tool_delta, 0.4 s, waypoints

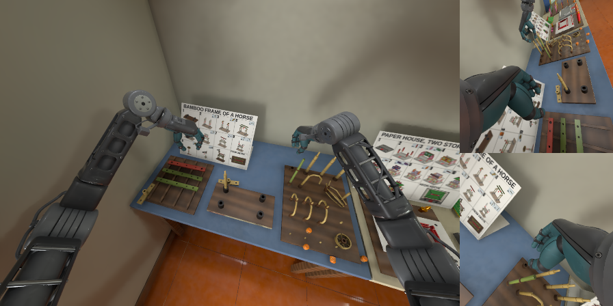R 280 470 427, 0 100 0, 1 0 100, 26, tips 15 26 124, 24 67 125, 7 67 125, -10 40 66. L -150 435 399, 0 100 -1, -96 0 -26, 36, tips 15 -21 124, 24 -72 125, 6 -72 125, -10 -40 66. Base. Camera 715, 0 76 65, 100 0 0

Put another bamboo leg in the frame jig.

R401526502500500500501t500500500i500501500m500500500r500500499 L500500500500500500499t500499500i500500500m500501500r500500500
